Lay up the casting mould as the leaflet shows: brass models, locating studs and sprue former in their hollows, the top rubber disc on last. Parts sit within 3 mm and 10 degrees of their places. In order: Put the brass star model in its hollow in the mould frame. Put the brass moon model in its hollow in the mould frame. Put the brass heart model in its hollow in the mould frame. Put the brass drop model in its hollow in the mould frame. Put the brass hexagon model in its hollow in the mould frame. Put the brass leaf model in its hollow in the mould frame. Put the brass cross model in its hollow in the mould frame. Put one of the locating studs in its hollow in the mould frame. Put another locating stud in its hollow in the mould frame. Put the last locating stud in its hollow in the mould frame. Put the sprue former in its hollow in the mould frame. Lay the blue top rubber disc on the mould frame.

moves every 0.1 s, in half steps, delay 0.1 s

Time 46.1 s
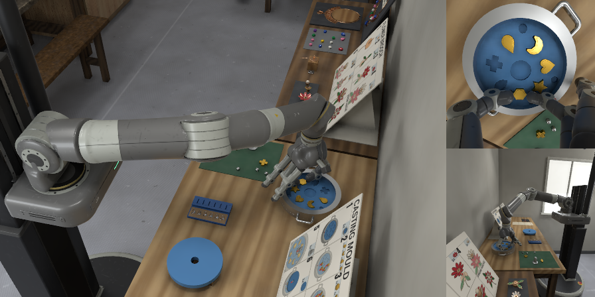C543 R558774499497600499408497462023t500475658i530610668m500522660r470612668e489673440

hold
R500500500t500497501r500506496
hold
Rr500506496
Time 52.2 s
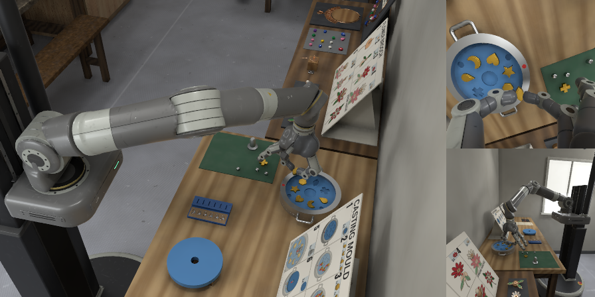C543 R555766501496600503424496565009t500481658i530610667m500514660r470613667e485658442

R571516487499506499500e519566529
R541520497e511550517
R517524500e504530504
R503514500e500512494
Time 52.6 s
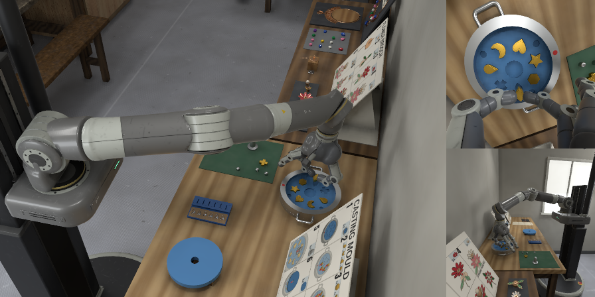C543 R568769498496600502427495568009t500481658i530610667m500514660r470613667e490674446

Re500500497
R500500503500500497500
hold
hold
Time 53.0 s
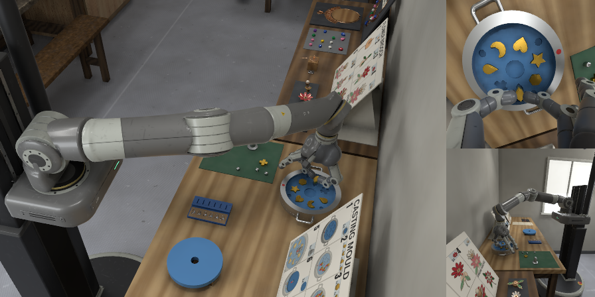C543 R568771498497600502427497568009t500481658i530610667m500514660r470613667e490675446

R500506500500496500500
R500514500500492500500
R501516501
R501512501
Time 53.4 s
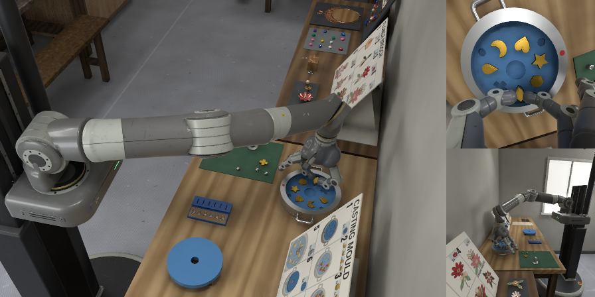C543 R569773498497600502424497565009t500481658i530610667m500514660r470613667e490676446

R500508500
R500504500
hold
hold
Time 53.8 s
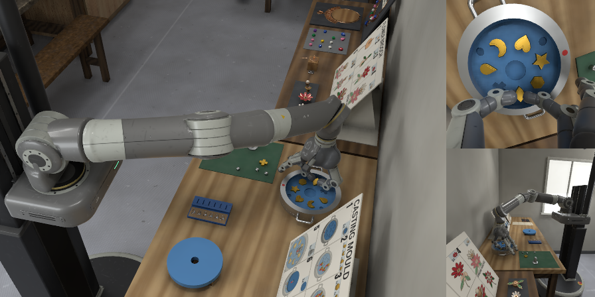C543 R569774499498600502424497565009t500481658i530610667m500514660r470613667e490677446

R500500500
R500498500
hold
R497500500
R497502500
R500504500
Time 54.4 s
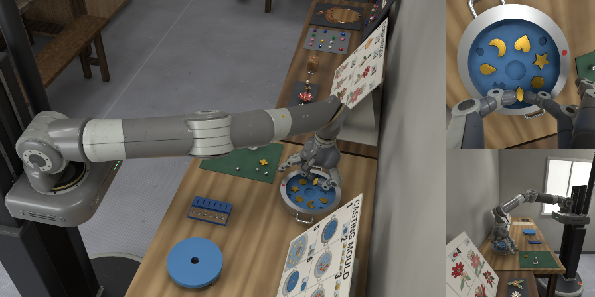C543 R568774499498600502424497565009t500481658i530610667m500514660r470613667e490677446

hold
hold
Rm500498499r500503498
Rt500501500m500499500r500501499
